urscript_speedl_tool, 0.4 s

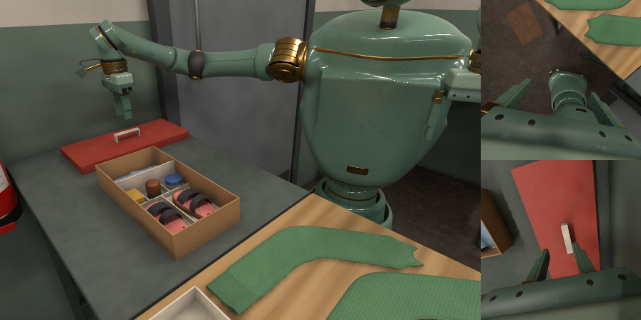R -345 300 851, 1 100 0, -70 1 71, 45. L 423 231 520, 0 100 0, -93 0 36, 110. Base. Camera 414, 0 47 88, 100 0 0

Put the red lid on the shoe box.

speedl(in_tool([-0.007, 0.030, 0.122, 0.00, 0.00, 0.00]), a=5) # right
rq_move(151) # right
speedl(in_tool([0.000, 0.000, 0.000, 0.00, 0.00, 0.00]), a=5) # left
rq_move(0) # left
set_base([0.000, 0.000, 0.000])
